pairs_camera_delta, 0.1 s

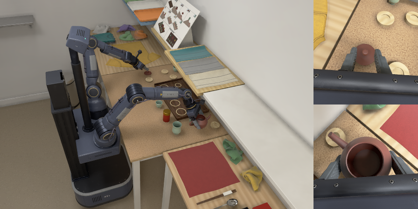R 277 111 1586, 50 78 37, -40 59 -70, 92. L -91 -301 2075, 59 24 77, 57 55 -61, 37. Base. Camera 1993, 3 -76 -65

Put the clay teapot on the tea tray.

R: position x=+0 y=-24 z=+14 rotation rx=+0.4 ry=-4.8 rz=-4.6 grip=-6 | L: position x=+0 y=+0 z=+0
